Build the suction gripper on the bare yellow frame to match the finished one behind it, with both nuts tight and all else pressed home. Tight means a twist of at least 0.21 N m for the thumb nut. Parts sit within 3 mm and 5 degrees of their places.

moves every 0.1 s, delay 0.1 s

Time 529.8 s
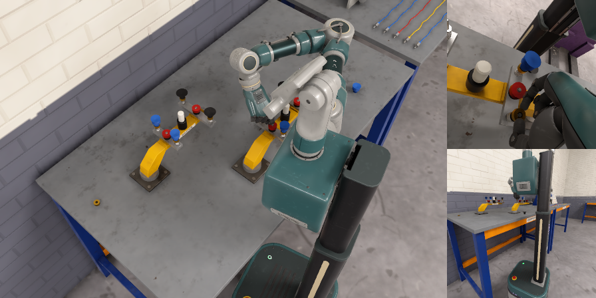C556 R527793482496599515552515416006t518532607i519560607m507545563r490543556l478542551e586746524

R500505498
R500503498
hold
hold
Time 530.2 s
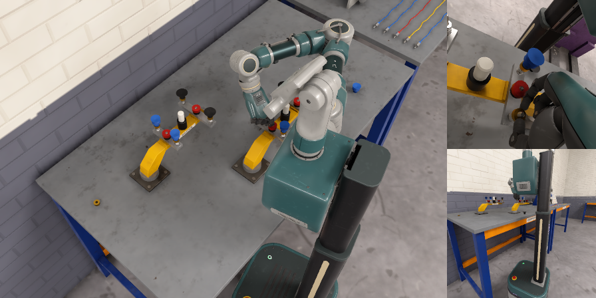C556 R527794482496599515552515416006t518532607i519560607m507545563r490543556l478542551e586746524

Rt500502499i500497499
R500501499500499500500t499500500i500499500
Rt500499500i500501500
Rt500498500i500502500
Rt500497501i500503500
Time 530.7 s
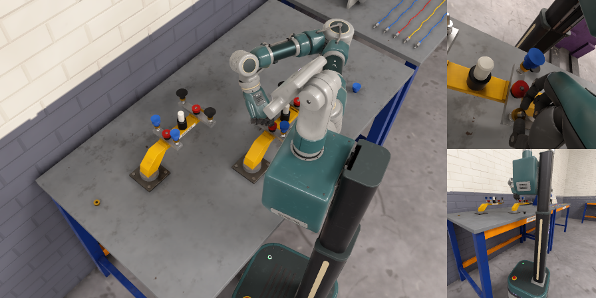C556 R527794482496599515553515416007t518531606i519561607m507545563r490543556l478542551e585746524

R501499498t500496500i500504500
R501492498t500494501i499509501m500499504r500498504l501498502
R499484497500501500500t499496500i498510501m500498507l500499503
R488479493500503500500i498505500m500498507r500498507l500498505e486493504
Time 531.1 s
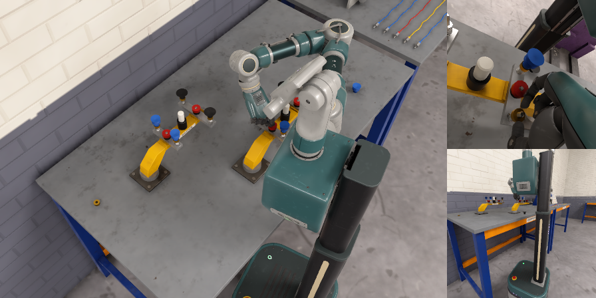C556 R527792482496599515552515416016t518525607i519568607m507544565r490542558l479541553e585746524

R475478488500505500500i499500500m500500506e471493507
R460481482500508500500t500500499m500500505r500500504l500500503e456496507
R452485478499510500500r500500502l501500502e448497505
R448488476498511500500r500500502
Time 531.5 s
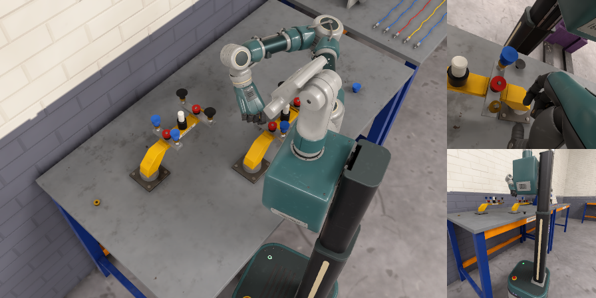C556 R517785478497599515546515413017t517524607i517570607m507543572r490540564l478540557e573744526

R448489476498512500500l501500501
R448490476499513501500r500500501l500500501
R448490476499514501500
R448490476498515501500e458491489
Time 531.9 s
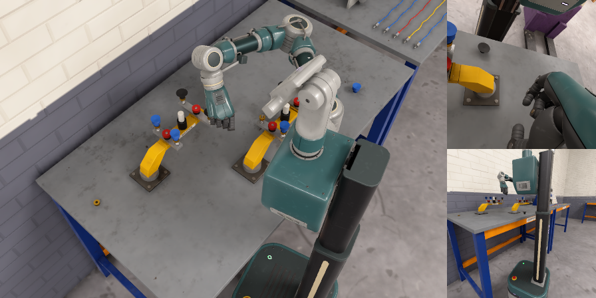C556 R495780468501599513531512406017t517524606i517569608m507543574r490540565l479540559e550743525

R447491476498516501500e463490489
R447493477498517501500e463493486
R447498476498517502500
R448505477498517502500
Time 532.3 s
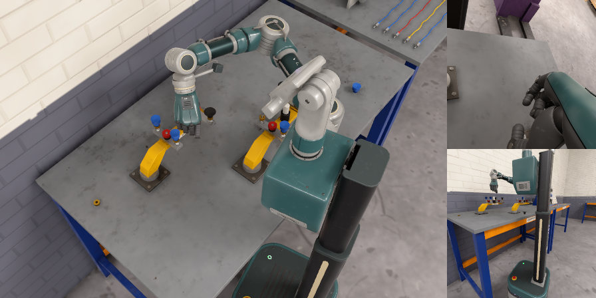C556 R469777458504599509505509401017t517524606i517569608m507543574r490540566l478539559e528739518

R449511477498518502500
R450519478498518502500
R452524479498517502500e473507482
R453528480498517502500
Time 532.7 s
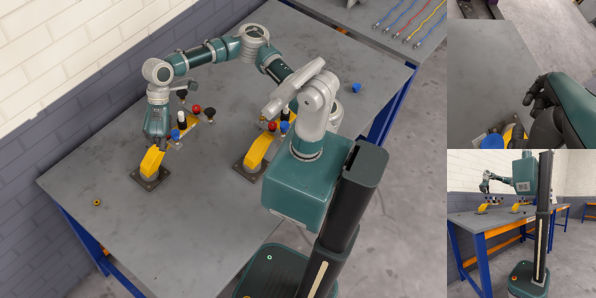C556 R447782448504600506480506402017t517524606i517569608m507543574r490540566l478539559e514742510

R454530480499517503500
R455532480499516503500
R455531480499516503500
R455531480499515502500
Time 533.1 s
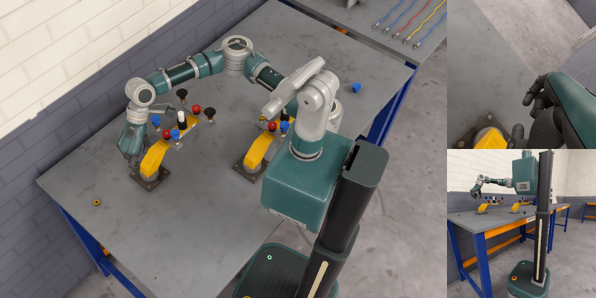C556 R428795440503600503457504410017t517524606i517569608m507543574r490540566l478540559e503747500

R455531480499514502500e473513467
R455532480499513503500
R455531481500512503500
R459529482500510502500
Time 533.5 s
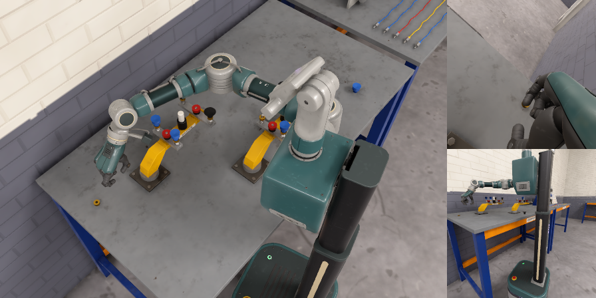C556 R411806433502600500442501419017t517524606i517569608m507543574r490540566l478540559e494751489

R465525484500508502500
R474519489500505502500
R482513493501503502500
R492507497501502501500
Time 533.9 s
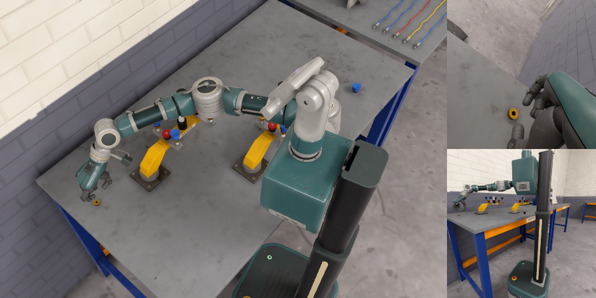C556 R394817426501600499433500426017t517524606i517569608m507543574r490540566l478540559e485758469

hold
R501500501
hold
hold
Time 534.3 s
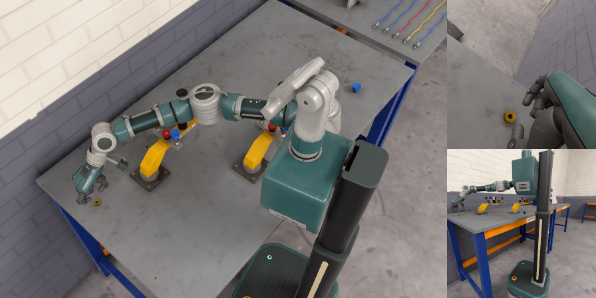C556 R393818425500600500432500427017t517524606i517569608m507543574r490540566l478540559e485759468

hold
hold
hold
R502500500
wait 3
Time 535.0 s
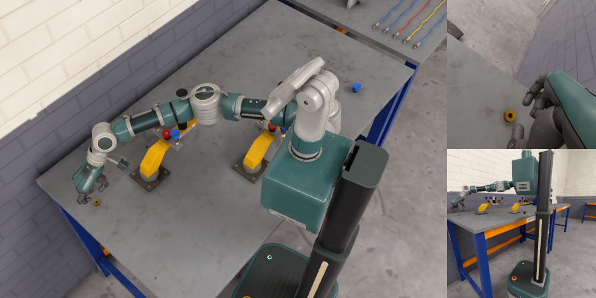C556 R393818426500600500432500427017t517524606i517569608m507543574r490540566l478540559e485759468

R499500496
R497502494
R498510494
R500518497
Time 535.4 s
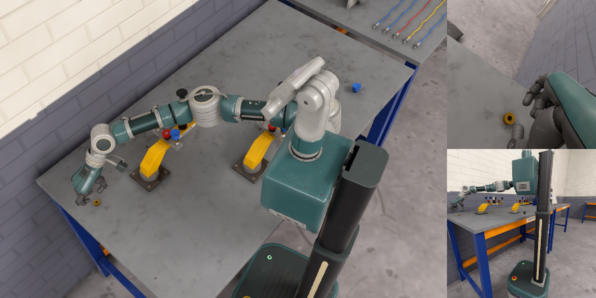C556 R392820424500600500432500427017t517524606i517569608m507543574r490540566l478540559e484760465

R501521499
R501518500
R501513500
R501508499
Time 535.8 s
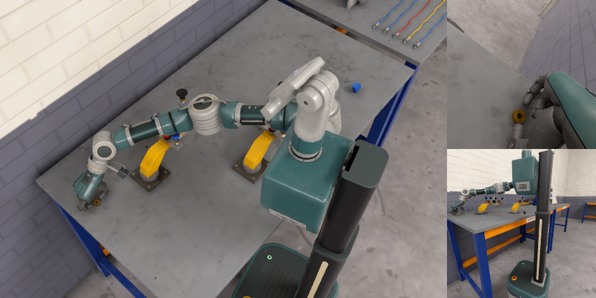C556 R392827424500600500432500427017t517524606i517569608m507543574r490540566l478540559e484764462

R502504499
hold
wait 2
Rt500505500i500496501
hold
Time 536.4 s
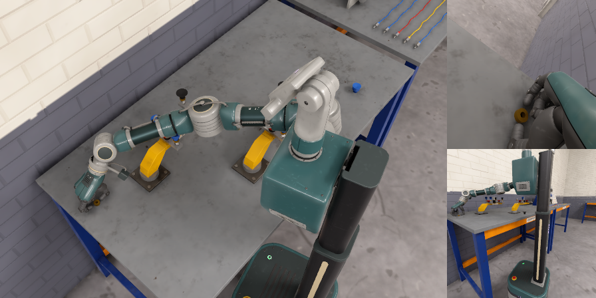C556 R392829424500600500432500427017t517524606i517569607m507543574r490540566l478540559e484765461

R501501500500499500500i500496500
Ri501495500
Rt500501500
R502500500t500502501i500496501
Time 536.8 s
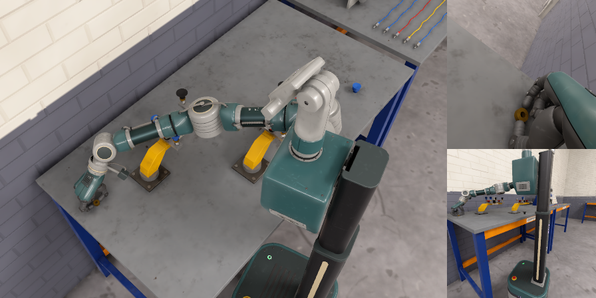C556 R391829424500600500432500426009t517529606i518563607m507543574r490540566l478540559e484765461

Rt500503501i500496501
Rt501500500i500500501
Rt501501499i500499499
Rt501504497i501496497m500500497r500500497l501500498
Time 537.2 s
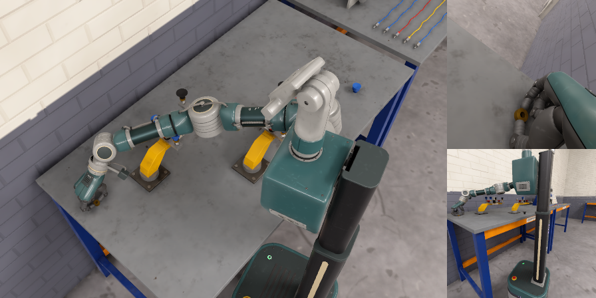C556 R391828424500600500432500426007t517530607i518561608m507543574r490540566l478540559e484765461

R502499500t501506497i501495497
R502492500t500504498i501495498m500500497r500500497l501500497
R503482501t500505498i501494498m500500497r500500497e500488510
R509471508m500500497l500500498
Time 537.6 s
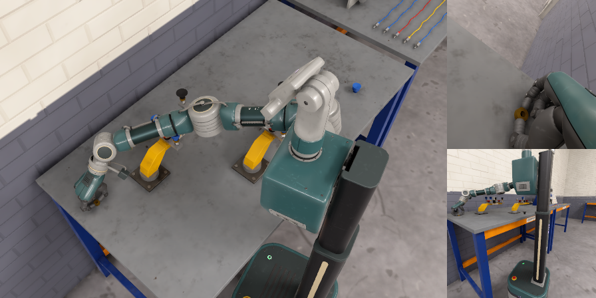C556 R392827424500600500432500426005t518532606i518561607m507543571r490540563l479540556e484763463

R516465518m500500497r500500497l500500498
R522461527m500500497l500501498
R525459531m500500497r500501497l500501498
R527459532e521476543
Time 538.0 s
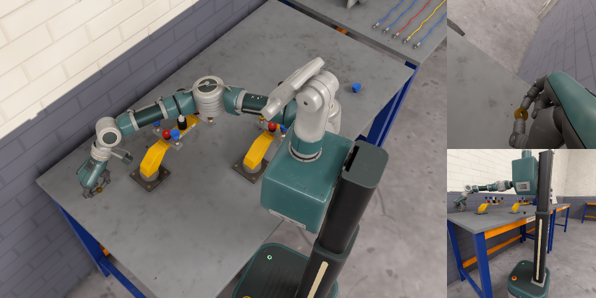C556 R398812433499600500432500427005t518532606i518561607m507543566r490540559l479540554e491754483

R527459532i501493497m500501498r500501498l500501498
R527459531
R527459531
R526459532m500501498r499501499
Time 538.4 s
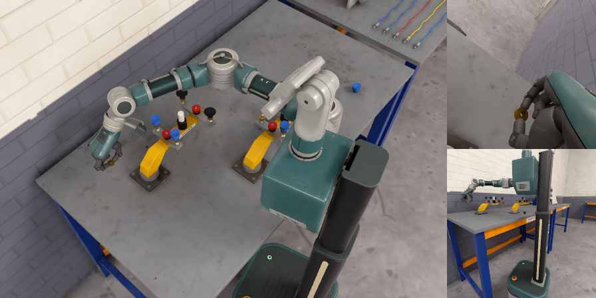C556 R408797445499600500432500427006t518532606i518561608m507544564r490541557l478541552e498746495

R525459532e525479524
R524462529
R521466525
R516475518
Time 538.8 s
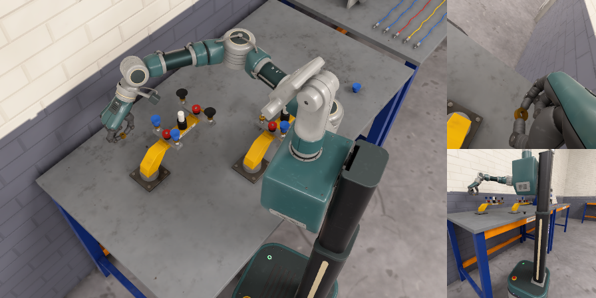C556 R420778460499600500432499427006t518532606i518561608m507545562r490542556l478541551e512737508

R511483512
R506491505
R502496501501501500500
hold
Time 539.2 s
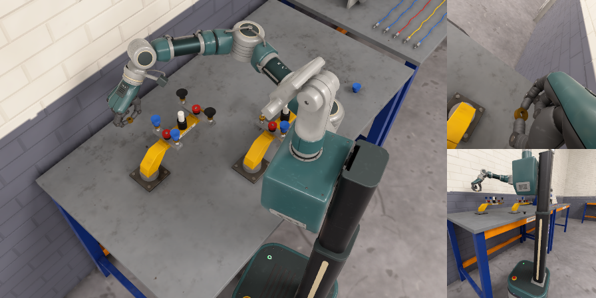C556 R424772465500600500432500427006t518532606i518561608m507545562r490542556l478541551e515735510

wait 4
R500500498
hold
hold
hold
B498499500
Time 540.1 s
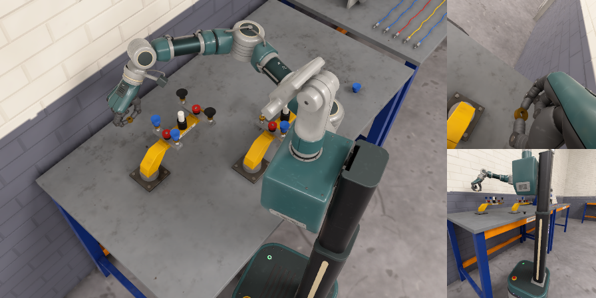C556 R424772465500600500432500427006t518532606i518561608m507545562r490542556l478541551e515735510

B494496500
R501499498 B487491500
Rt499504498r500501499 B480487500
B474482500
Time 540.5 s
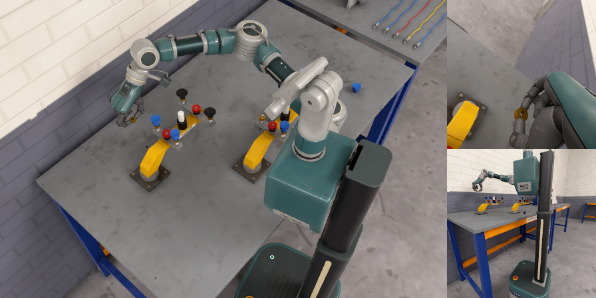C556 R429772465500600500432500427006t518532606i518561608m507545562r490542556l478541551e521735511

B468479500
B462475500
B457472500
B452468500
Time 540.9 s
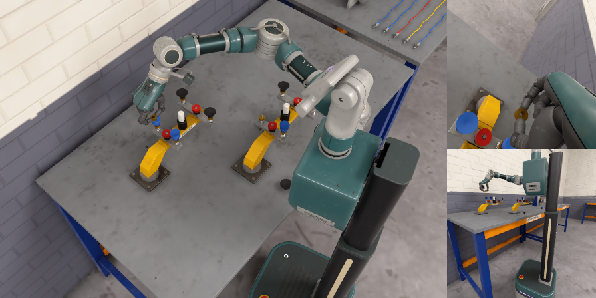C556 R448772466500600500432500427006t517532606i518561608m507545562r490543556l478541551e539735512

B448466500
B445464500
B443462500
B441461500
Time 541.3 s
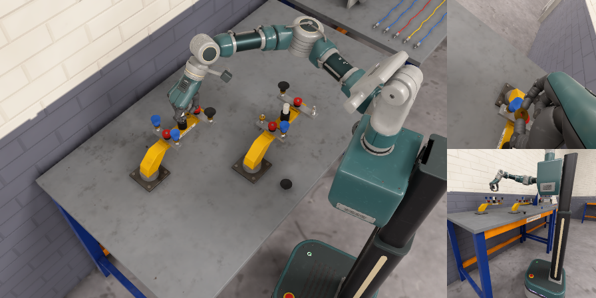C556 R476772469500600500432500427006t517532606i518561608m507545562r490543556l478541551e566735514

B439460500
B439460500
B440460501
B441461501
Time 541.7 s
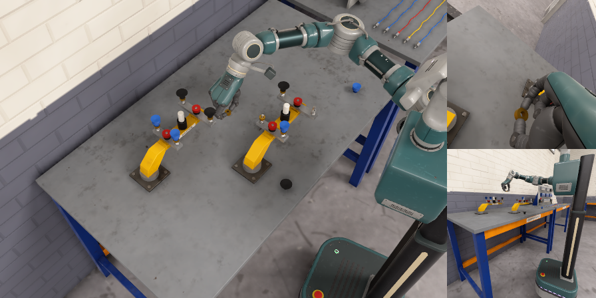C556 R503772471500600500432500427006t517532606i518561608m507545562r490543556l478541551e589735516

B443462500
B445464500
B449466500
B453469500
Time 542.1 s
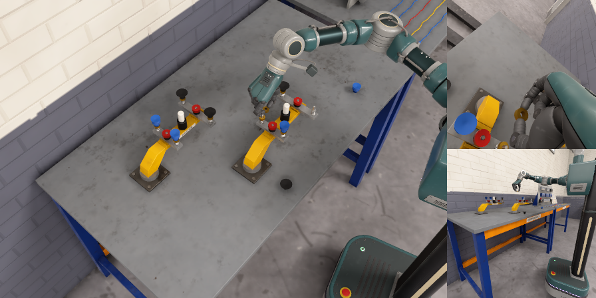C556 R535772473500600500432500427006t517532606i518561608m507545562r490543556l478541551e625735519

B458472500
B463475500
B468479500
B474483500
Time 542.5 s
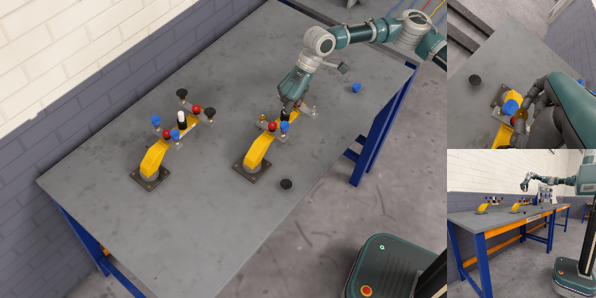C556 R554772475500600500432500427006t517532606i518561608m507545562r490543556l478541551e644735520

B481488500
B488492500
B494496500
hold
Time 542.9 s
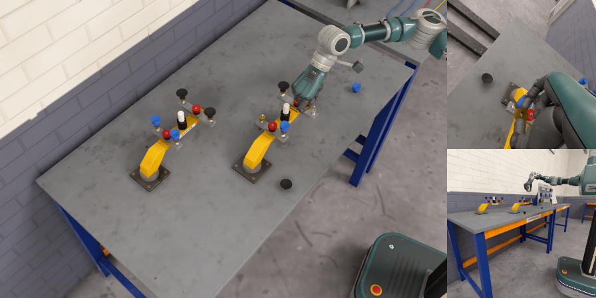C556 R561772476500600500432500427006t517532606i518561608m507545562r490543556l478541551e651735521

hold
hold
hold
R505502504
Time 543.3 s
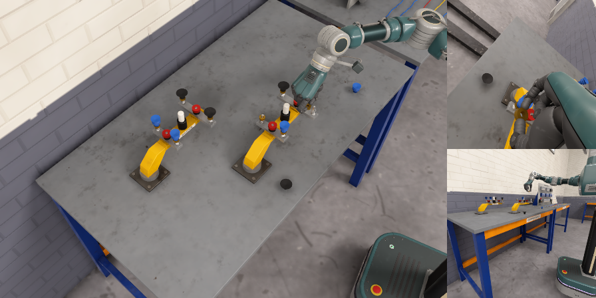C556 R561772476500600500432500427006t517532606i518561608m507545562r490543556l478541551e651735521

R507507510
R511513517
R513516521
R515517524
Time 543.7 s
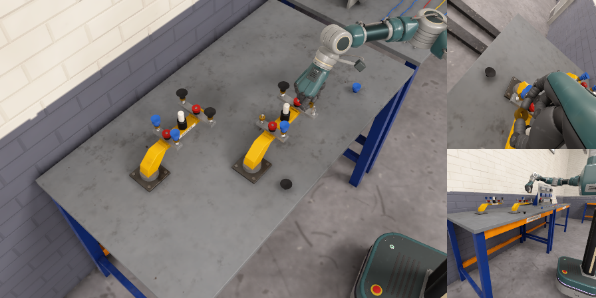C556 R565777483500600500432500427006t517532606i518561608m507545562r490543556l478541551e657739525

R515516523
R512514519500501500500e516506509
R508509513
R505504505
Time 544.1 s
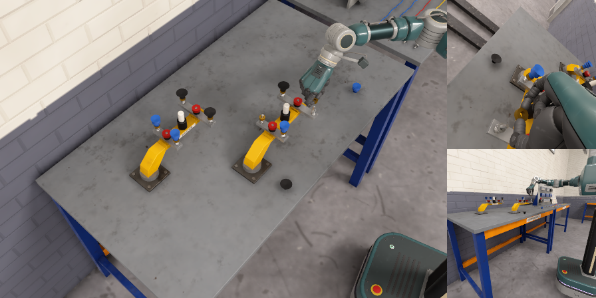C556 R570783492499600500431500428006t517532606i518561608m507545562r490543556l478541551e664742529

R502501500
hold
R500500499
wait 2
R501504498
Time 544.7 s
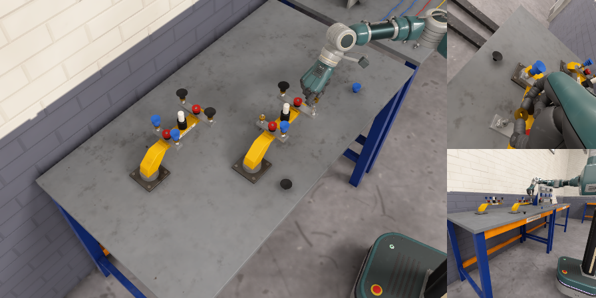C556 R570784492500600500431500428006t517532606i518561608m507545562r490543556l478541551e664742529

R501510499499500500500
R501513500498500500500
R501511500498500500500
R501509499
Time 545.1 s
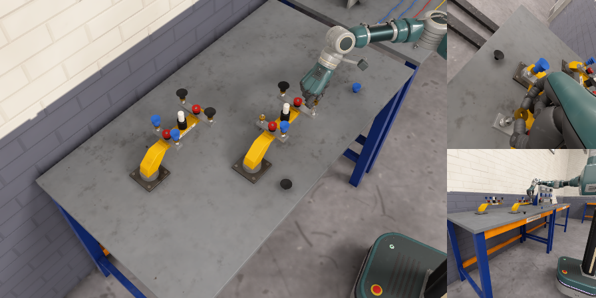C556 R570788492500600498431498428006t517532606i518561608m507545562r490543556l478541551e664745530

R500507498
R500504498500500500500
hold
R501499499
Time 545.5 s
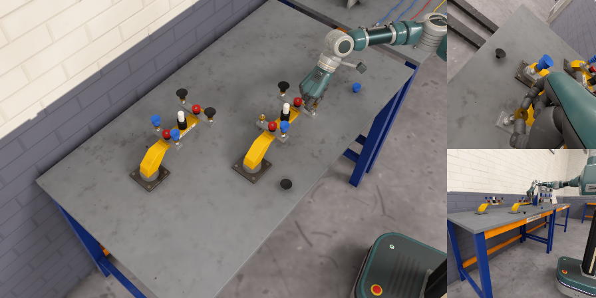C556 R570790492500600498431498427006t517532606i518561608m507545562r490543556l478541551e664746530

hold
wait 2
R500500498
R500501498
R501503498
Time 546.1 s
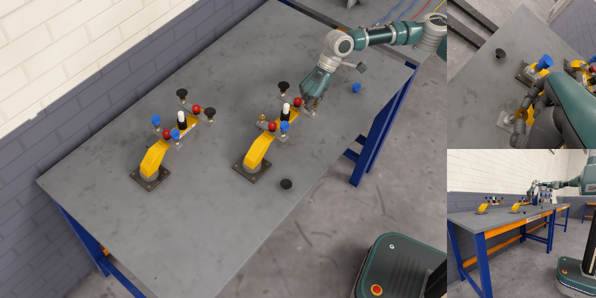C556 R570790492500600498431498427006t517532606i518561608m507545562r490543556l478541551e664746530

R501503499
R501503499
R500503498
hold
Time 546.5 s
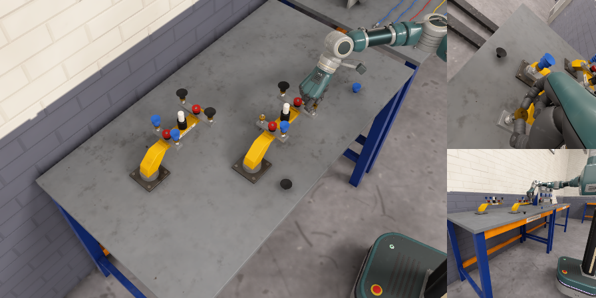C556 R571792492500600498431498427006t517532606i518561608m507545562r490543556l478541551e664747530

hold
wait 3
R500499498
hold
hold
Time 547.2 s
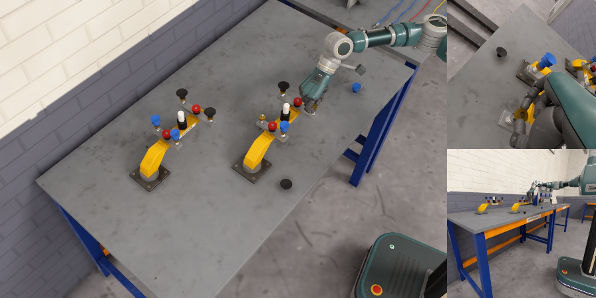C556 R571792492500600498431498427006t517532607i518561608m507545562r490543556l478541551e664747530

R500502498
R500504498
R500506498
R500506498
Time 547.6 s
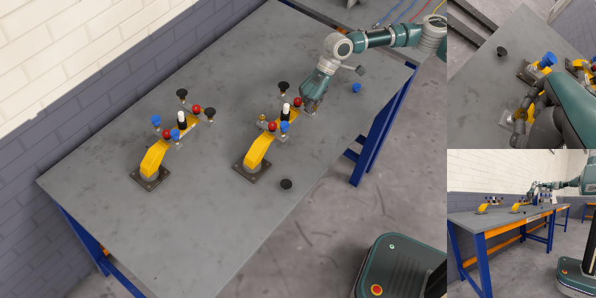C556 R570793492500600497431498427006t517532607i518561608m507545562r490543556l478541551e664747529

R500506498
R500504498
hold
R500501498
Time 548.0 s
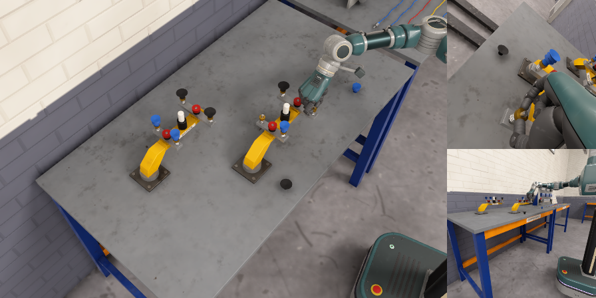C556 R570795492500600497431498427006t517531607i518561608m507545562r490543556l478541551e664749529

hold
hold
Rt499503498i501495497
R500500498500499500500t500501499i501498499
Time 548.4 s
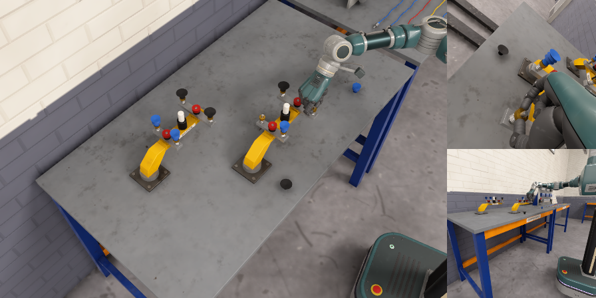C556 R570795492500600497431498427006t517531607i518560607m507545562r490543556l478541551e664749529

Rt500499500i500501500
Rt500498500
Rt500498500i499502500
R500499499t500498500i500503500
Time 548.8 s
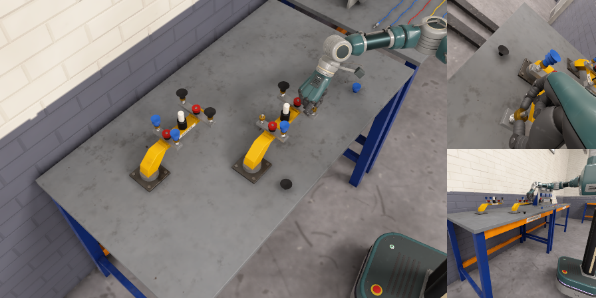C556 R570795492500600497432498427009t517529607i518562607m507545562r490543556l478541551e664749529

R500492499t499495500i499507500m500499502r500499501l500499501
R500483497501501500500t499489500i499511500m500499506r500499502l500499504
R496478486502501502500t498487502i498513500m500500507r500498506l500499503e494485498
R490478473504500504500t499492500m500500506r500499504l501499506
